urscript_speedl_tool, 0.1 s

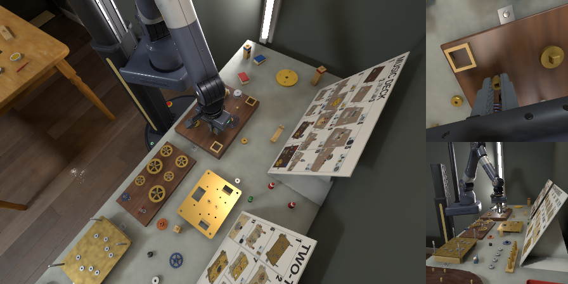R -44 665 359, 0 100 0, -81 0 58, 13. Base. Camera 720, -7 90 42, 100 8 0

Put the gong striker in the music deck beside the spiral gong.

speedl(in_tool([-0.006, 0.006, 0.019, 0.00, 0.00, 0.00]), a=5)
rq_move(237)
set_base([0.000, 0.000, 0.00])
